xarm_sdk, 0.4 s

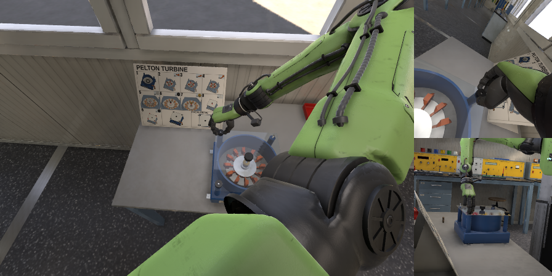R 391 -329 175, 0 2 -100, 73 68 1, 17, tips 15 30 124, 25 62 126, 6 62 125, -10 42 56. Base. Head -37 57. Camera 104 -42 751, 43 -33 -84, -61 -80 0
arm.set_servo_cartesian([390.8, -328.7, 175.0, 179.5, -0.9, 132.9])
arm.set_gripper_position(150)
arm.move_thumb(14.7, 30.1, 123.9)
arm.move_index(24.9, 61.8, 125.7)
arm.move_middle(6.1, 62.3, 124.6)
arm.move_ring(-9.9, 42.0, 56.2)
base.move(0.0, 0.0, 0.0)
head.move(-37.3, 57.3)

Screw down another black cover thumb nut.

arm.set_servo_cartesian([391.5, -328.7, 171.2, 179.1, 1.2, 116.7])
arm.set_gripper_position(20)
arm.move_thumb(17.4, 50.2, 116.9)
arm.move_index(22.6, 50.4, 122.0)
arm.move_middle(5.9, 54.2, 121.3)
arm.move_ring(-9.9, 42.2, 56.0)
